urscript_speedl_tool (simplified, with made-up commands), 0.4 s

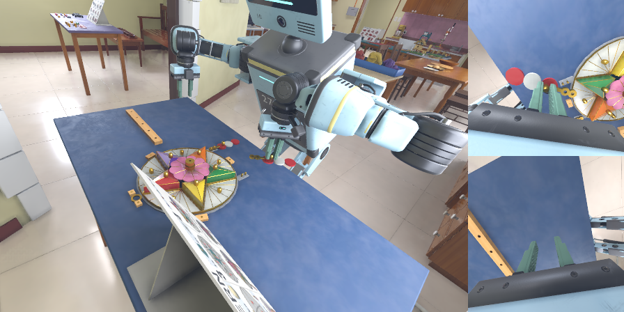R -161 387 954, 0 100 0, 85 0 53, 34. L 168 383 560, 0 100 0, -100 0 -6, 13. Base. Camera 495, 8 58 81, 99 -14 0

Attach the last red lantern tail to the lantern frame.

right: speedl(in_tool([0.000, 0.000, 0.000, 0.00, 0.00, 0.00]), a=5)
right: rq_move(177)
left: speedl(in_tool([-0.087, 0.053, 0.100, 0.00, 0.01, -1.29]), a=5)
left: rq_move(255)
set_base([0.000, 0.000, 0.000])
